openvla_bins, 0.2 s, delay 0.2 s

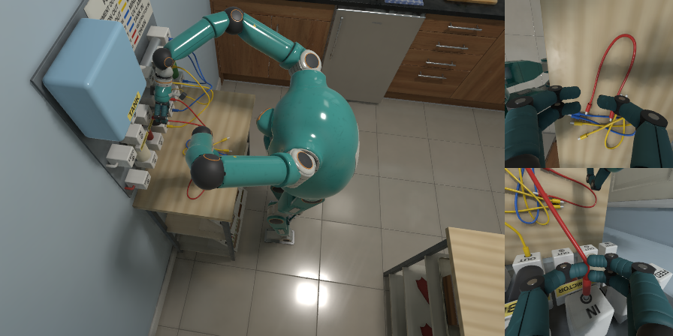R -336 -176 1204, -16 82 55, -2 56 -83, 0, tips 0 -10 131, 12 6 131, -12 6 130. L -170 5 1308, 1 49 87, -99 -12 8, 21, tips 0 19 130, 12 -19 130, -12 -18 130. Base. Camera 2109, 0 -48 -88

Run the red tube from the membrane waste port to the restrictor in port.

125 127 128 128 128 128 0 128 128 128 128 128 128 128 128 128 128 128 128 128 128 128 41 128 128 128 128 128 128 128 128 128 128 128 128
